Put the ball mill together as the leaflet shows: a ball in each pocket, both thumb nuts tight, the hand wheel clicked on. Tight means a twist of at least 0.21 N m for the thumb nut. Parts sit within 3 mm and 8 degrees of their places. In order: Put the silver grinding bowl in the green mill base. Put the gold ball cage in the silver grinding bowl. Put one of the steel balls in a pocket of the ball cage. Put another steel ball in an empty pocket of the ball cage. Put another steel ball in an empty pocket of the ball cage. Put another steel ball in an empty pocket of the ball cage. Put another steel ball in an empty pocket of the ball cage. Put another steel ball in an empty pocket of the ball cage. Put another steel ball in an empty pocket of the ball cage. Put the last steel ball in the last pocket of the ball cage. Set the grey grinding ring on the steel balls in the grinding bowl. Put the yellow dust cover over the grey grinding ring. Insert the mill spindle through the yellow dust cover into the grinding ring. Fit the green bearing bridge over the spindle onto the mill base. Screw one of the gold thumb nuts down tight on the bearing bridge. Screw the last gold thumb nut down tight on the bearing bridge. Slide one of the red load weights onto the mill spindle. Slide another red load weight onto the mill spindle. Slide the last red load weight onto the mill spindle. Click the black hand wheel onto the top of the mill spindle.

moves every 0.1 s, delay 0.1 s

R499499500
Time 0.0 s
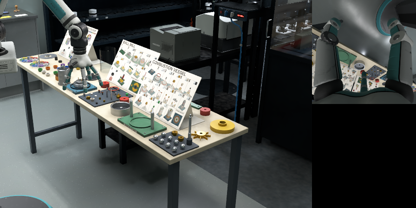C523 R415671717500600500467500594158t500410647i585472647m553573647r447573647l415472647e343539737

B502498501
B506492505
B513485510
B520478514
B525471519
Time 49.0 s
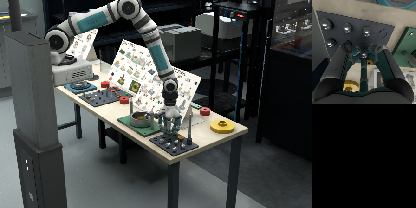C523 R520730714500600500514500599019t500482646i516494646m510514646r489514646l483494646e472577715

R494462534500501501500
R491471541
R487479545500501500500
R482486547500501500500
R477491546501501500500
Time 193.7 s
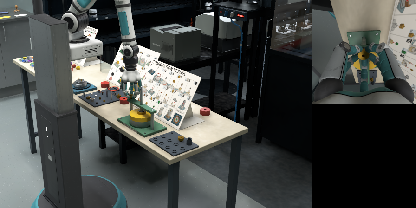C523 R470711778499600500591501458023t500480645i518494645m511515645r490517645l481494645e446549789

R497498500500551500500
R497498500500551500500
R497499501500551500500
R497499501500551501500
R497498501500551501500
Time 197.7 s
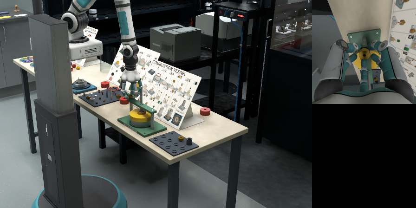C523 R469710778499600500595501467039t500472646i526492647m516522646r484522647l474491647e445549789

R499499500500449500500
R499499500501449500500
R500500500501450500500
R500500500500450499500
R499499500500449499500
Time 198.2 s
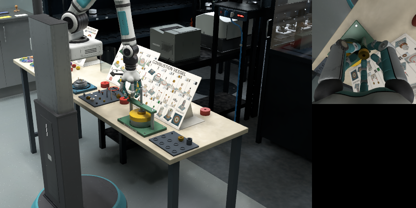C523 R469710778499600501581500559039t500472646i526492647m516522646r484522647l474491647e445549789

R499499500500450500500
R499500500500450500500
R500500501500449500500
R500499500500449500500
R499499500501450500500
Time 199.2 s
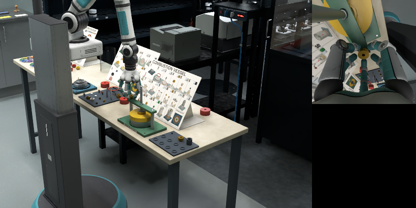C523 R469710778499600500421499562039t500472646i526492647m516522646r484522647l474491647e445549789

R500499500
hold
Rt500502500i497501500m499498500r501498500l502501500
R499499500500502500500t500505500i495502500m497496500r503496500l505502500
R499499500500505500500i495502500
R499500500500506500500t500504500i494502500m497496500r503496500l505502500
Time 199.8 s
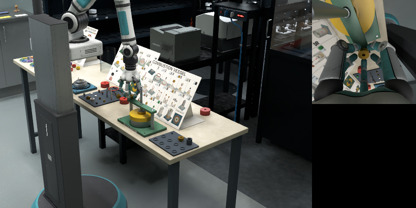C523 R469710778499600500421499561035t500474646i524492647m515521647r485520647l475492647e445549789

R499500500500511500500t500504500i495501500m497496500r503496500l505502500
R500500501500528500500t500501500i498500500m498498500r501498500l503501500
R499499501500543500500t500504498i494502496m497496497r504495497l507502496
R499499500500549500500t500508496i489505493m494492494r506490493l511503493
R499500500499551500500t500512493i483508489m491488491r509485490l516504490
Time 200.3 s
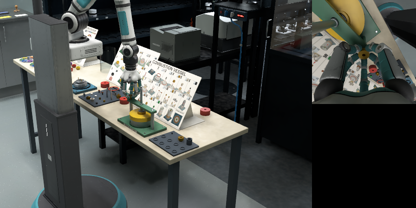C523 R469710778499600501453499588026t500478647i519493647m512516646r488517647l480494647e445549789

R499499500499551500500t500513493i482508489m490486491r510483489l519504489
R499498500500550500500t500514492i480509487m490485489r511481487l521505487
R499498500500550500500i481509488m490485490l521505488
R499498500500551500500m491485490
R499498500500551500500t500513493l521504488
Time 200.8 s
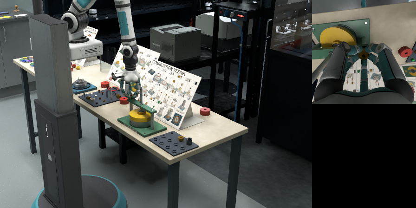C523 R469711778500600500545500589023t500480645i517494646m510515645r489516646l481495646e446549789

R499498500500550500500
R499498500500550501500
R498498500500550501500
R498498500499550500500
R498498500499551500500i482510488r510480487
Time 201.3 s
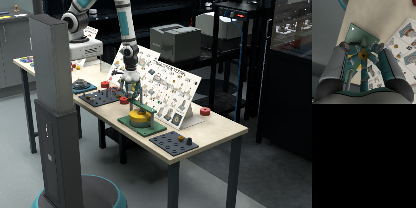C523 R469711778499600501599501513023t500480645i517494646m511515645r489516646l481495646e446550789

R498498500500551500500
R498498500500550500500
R498498500500550500500
R498498500500551500500
R498498500500548500500
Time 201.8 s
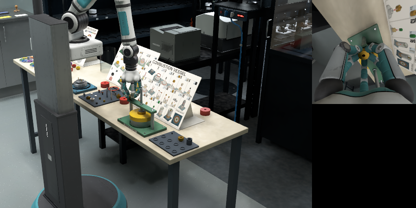C523 R470711778500600500567500426023t500480645i518494646m511515645r489516646l481494646e446549789

R498498500500539500500
R498498501500532500500i482510488m492485491r509480487l521503488
R498498501500530501500
R498498501500530501500
R498498501500531500500
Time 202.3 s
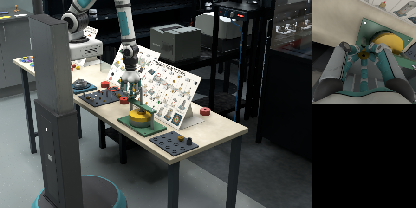C523 R470711778499600500500500400023t500480645i518494646m511515645r489516646l481494646e446550789

R498498501500531500500
R498498501500530500500i482513488m490486491r507478487l521502488
R498498501500530500500
R498498501500531500500i483516488m488488491r505477487l521499488
R499498501500528500500
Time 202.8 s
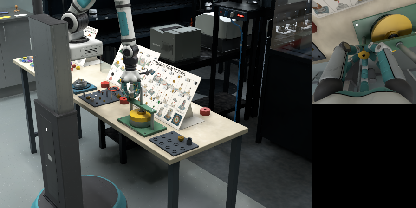C523 R469711778500600500446500416023t500480645i517491646m514513645r491517645l481497645e446550788

R499498501500520500500i483520487m485491491l521495489
R499498500500513500500m483491491r508481488l521493489
R499499500500498500500i484522486m482492490l521492489
Rl522491489
hold
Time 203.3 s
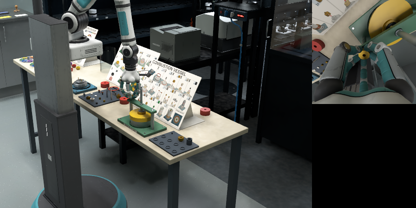C523 R469711778500600500425500433022t500481645i517490646m515512645r488514645l482498645e446549789

Ri484522486m482492490r510482488l522491488
hold
Rt500510495i485517489m487491492r508486491l519494491
Rt500504498i494505497m494497498r503494497l507498497
Rt500499500i500499500m501500500r499500500l500501500
Ri501500500m500501500l499500500
Rt500499500r499500500
Ri501502500m499501500r499500500l499499500
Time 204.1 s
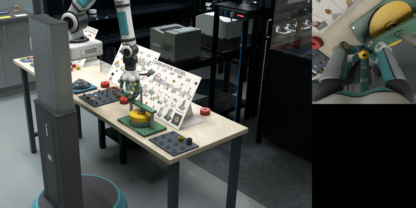C523 R469710778500600500427500432026t500479646i519488647m516514646r487515646l480497646e446549789

Rt500498500i503501500m501502500r499502500l498498500
Rt500497499i504501499m501503499r498503499l497498499
hold
Rt500499500m501502500r499502500l498499500
Rt500499501i503501501m500503501r499503501l498498501
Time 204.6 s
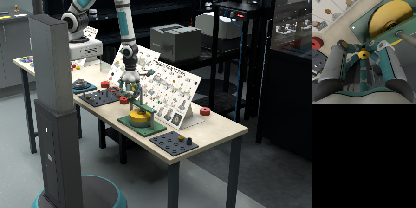C523 R469711778500600501426500432032t500476645i523489646m517517645r485518645l477495645e446549789

Rt500498501m499504501r499503501l498497501
Rt500498501i502502501m499504501r499503501
hold
Ri501501500l499499501
Rt500498501i502500500m501502501r499502501l498499501
R500500500t500495501i504499500m502504501r498504501l496498501
R500499500t500496500m502504500r498504500
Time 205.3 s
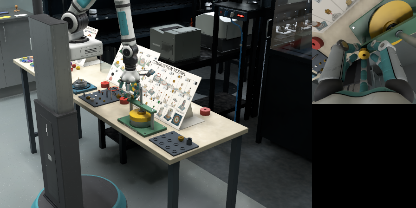C523 R469711778500600500426500432038t500473646i526491647m516521646r484521646l474492647e446549789

R500489500l497499500
R499477500
R501464498
R506454495
R515452489
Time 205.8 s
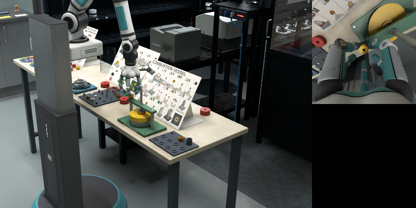C523 R470701777500600500426500432046t500469647i529490647m518525646r482525646l471490647e438543792

R523457483
R532467476
R539477471
R543488469
R544496468
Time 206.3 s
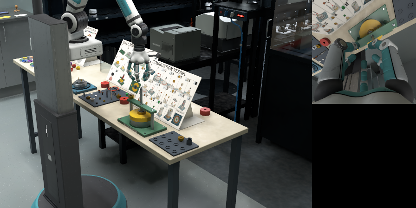C523 R484681767500600501426500432046t500469647i529490647m518525646r482525646l471490647e429538795

R543504468
R541510469
R538521472
R533531476
R524540482
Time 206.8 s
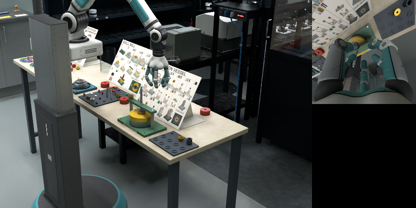C523 R507685749499600501426500432046t500469647i529490647m518525646r482525646l471490647e445550784

R515545489
R507539495
R501528499
R499514500
hold
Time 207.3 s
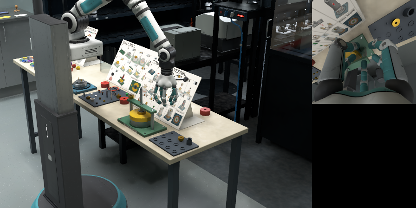C523 R516706743499600501426500432046t500469647i529490647m518525646r482525646l471490647e457567776

hold
R498500501
hold
B499494500
B498484500
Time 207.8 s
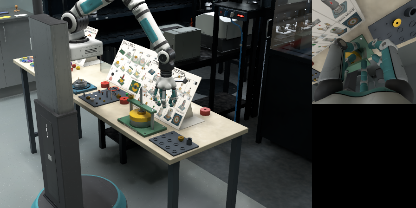C523 R515707743500600501426500432046t500469647i529490647m518525646r482525646l471490647e457567776

B496472500
B495462500
R501500497 B494456500
B494454499
B494455499
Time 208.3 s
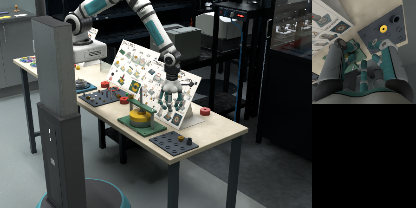C523 R524707729500600500426500432046t500469647i529490647m518525646r482525646l471490647e466567762

B495460500
B496468500
B497479500
B499491500
hold
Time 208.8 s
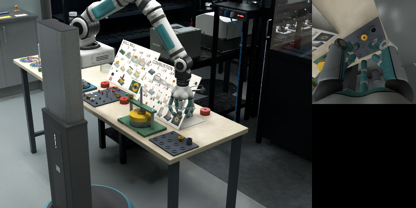C523 R534707712500600501426500433046t500469647i529490647m518525646r482525646l471490647e476567745

hold
hold
hold
hold
hold
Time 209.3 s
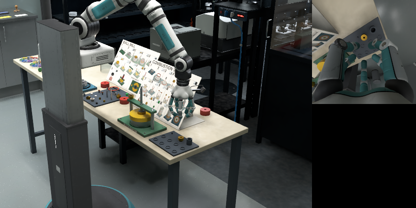C523 R534707712500600500426500432046t500469647i529490647m518525646r482525646l471490647e476567745

hold
R499505501500485500500
R499512501500469500500
R499514500500463500500
R499512500500462499500
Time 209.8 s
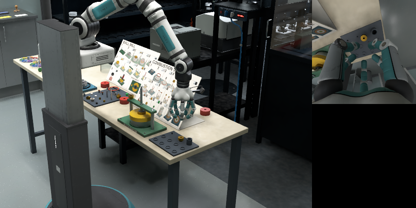C523 R534710712499600501444500417046t500469647i529490647m518525646r482525646l471490647e477569744

R499510501500461499500
R499509501500461500500
R499509501500461500500
R499509501500461499500
R499508500500461499500
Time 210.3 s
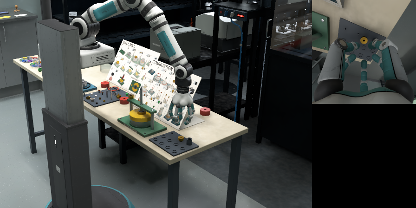C523 R534716712499600500515501401046t500469647i529490647m518525646r482525646l471490647e480573743

R499508500500461500500
R499508501500461500500
R499508501500461500500
R499508501500461500500
R499509501500461499500
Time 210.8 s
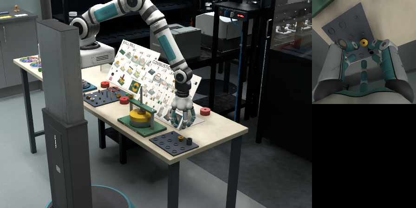C523 R534721712500600500578501438046t500469647i529490647m518525646r482525646l471490647e481577742

R499509500500462499500
R499509500500462500500
R499510501499461500500
R499511501499461499500
R499512501500463500500
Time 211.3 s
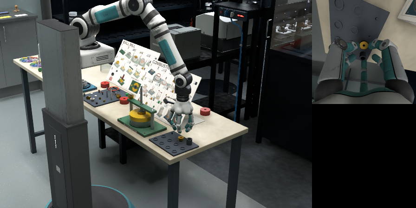C523 R535727712500600500600500507046t500469647i529490647m518525646r482525646l471490647e483581741

R499512501500467500500
R499507500500480500500
hold
hold
hold
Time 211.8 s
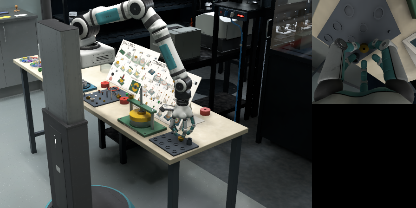C523 R534732712500600500586500552046t500469647i529490647m518525646r482525646l471490647e484585741

hold
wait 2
R499508501t500503500i496502500m498498500r502497500l504501500
R499517501500500499500t500507500i493503500m496495500r504495500l507502500
R499518501t500510500i490503500m495492500r506492500l510503500
R499514500i494502500m494491500r506491500l506502500
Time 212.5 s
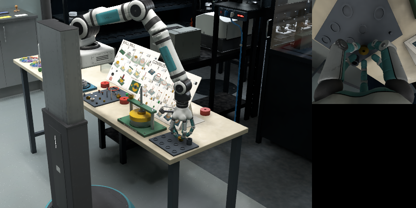C523 R534736713500600500586500551041t500472647i526492647m517523646r483523647l473491647e485588740

R499507500t500505500i494502500m497496500r503496500l506502500
Rt500498500m497496500r503496500l504502500
Rt500505497i493502496m496495496r504495496l507502496
Rt500510494i487504492m492489492r508489492l513504492
Rt500514493i482506489m490486489r511485489l518506489
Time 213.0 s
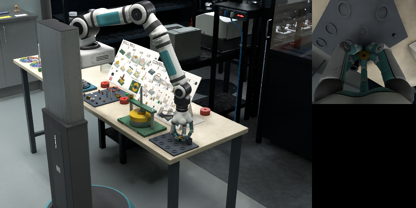C523 R534740713500600500586500551026t500478647i519493647m512517647r488517647l481494647e486591740

Ri483506490m490487491r510486491l517506490
Rr509486491
Rm491487492
hold
hold
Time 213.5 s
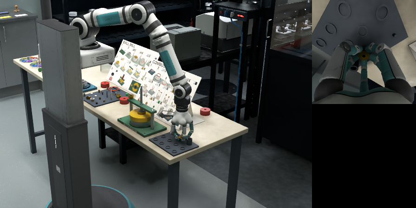C523 R534740713500600500586500551024t500480646i518494646m511516645r489516646l482494646e486591740

hold
hold
hold
R499498501
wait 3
R498489500500498500500
R498478501500495500500
R496466502500485500500
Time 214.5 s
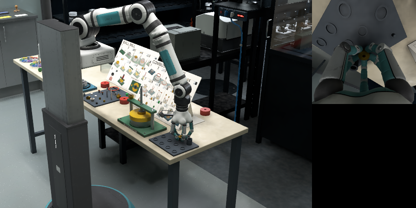C523 R534738713500600500585500552024t500480646i518494646m511516645r489516646l482494646e486590740

R493458505500474500500
R489458508500468500500
R485464511500465500500
R482470513500464500500
R479475515500464501500i484507491m492486492l516507491
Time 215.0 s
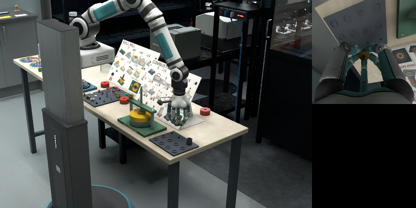C523 R530718716501600500551500586024t500480646i518494646m511516645r489516646l482494646e479571744

R477480517500464501500
R477483518500465500500
R476486519500465500500
R473488520500464501500
R471489522500464500500
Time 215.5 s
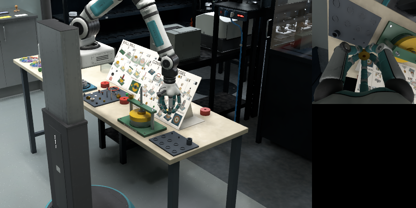C523 R518708725500600500485500599024t500480646i518494646m512516646r489517646l482495646e471558750

R470489523500465500500
R468491524500467500500
R469494524501471500500
R477501517501480501500i484507490r508485491l516506491
R487507509500490501500
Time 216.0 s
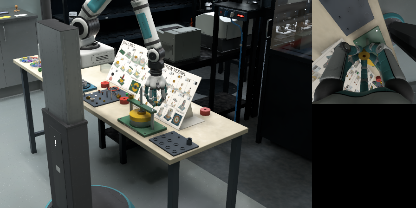C523 R502703738501600500429500570024t500480646i518494646m512516646r489517646l482495646e462548757

R495506503500496500500
R499502501
hold
hold
hold
hold
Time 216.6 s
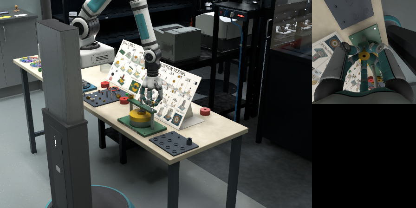C523 R499705740500600500422500563024t500480646i518494646m512516646r489517646l482495646e463549757

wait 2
R499500500
R499502500
R499503500
R499504500
R499504500
R500503501
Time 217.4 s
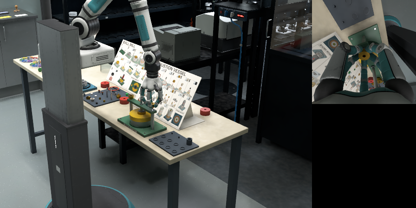C523 R499707740500600500422500563024t500480646i518494646m512516646r489517646l482495646e464550756

R500503501
R499503500
R499503500
R499503500
R499503500
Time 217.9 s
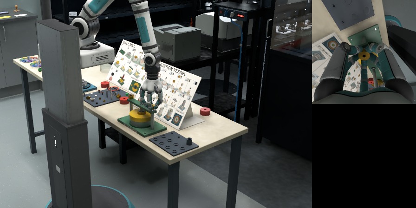C523 R499709740500600501422500563024t500480646i518494646m512516646r489517646l482495646e466551756

R499502500
hold
hold
R499501501500522501500
R499501501500544501500i485508491m491486491r507485491
R499501500500551500500
